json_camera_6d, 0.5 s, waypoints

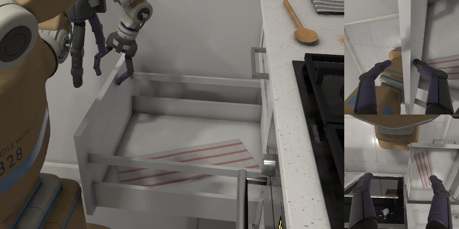R -160 -103 779, 0 84 55, 15 -54 83, 126, tips 0 -74 146, 0 74 147. L -194 -119 1224, -42 75 51, 90 43 10, 49, tips 0 34 146, 0 -31 147. Camera 1245, 0 -84 -55
{"right": {"position": [-0.160, -0.103, 0.779], "rotation": [-0.989, -0.082, 0.124, 0.148, -0.541, 0.828], "gripper": 0.126, "thumb": [0.000, -0.074, 0.146], "index": [0.000, 0.074, 0.147]}, "left": {"position": [-0.194, -0.119, 1.224], "rotation": [0.146, -0.495, 0.856, 0.897, 0.431, 0.096], "gripper": 0.049, "thumb": [0.000, 0.034, 0.146], "index": [0.000, -0.031, 0.147]}}

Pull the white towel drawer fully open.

{"right": {"position": [-0.159, -0.103, 0.779], "rotation": [-0.989, -0.081, 0.125, 0.149, -0.542, 0.827], "gripper": 0.126, "thumb": [0.000, -0.074, 0.146], "index": [0.000, 0.074, 0.147]}, "left": {"position": [-0.209, -0.120, 1.227], "rotation": [0.146, -0.495, 0.856, 0.895, 0.434, 0.099], "gripper": 0.034, "thumb": [0.000, 0.027, 0.145], "index": [0.000, -0.032, 0.147]}}
